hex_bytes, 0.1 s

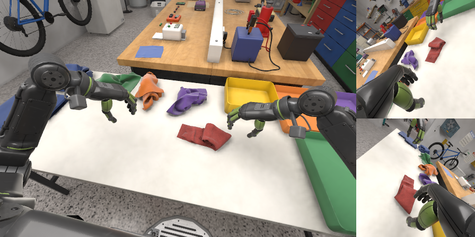R 222 432 318, -7 100 4, -85 -8 51, 54, tips 15 14 125, 21 82 126, 4 83 125, -12 82 122, -27 84 109. L -185 376 342, 0 100 0, -79 0 -61, 49, tips 15 -15 125, 21 -79 125, 4 -79 125, -13 -80 122, -28 -81 109. Base. Head 11 49. Camera 547, 0 76 65, 100 0 0

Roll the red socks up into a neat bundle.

7FB84486974280180080D7FC81D8018007DB8007FD7D38008007F38007FE7F18008008008008008008007D5800800800800800800800800800800800800800800800800800800800800
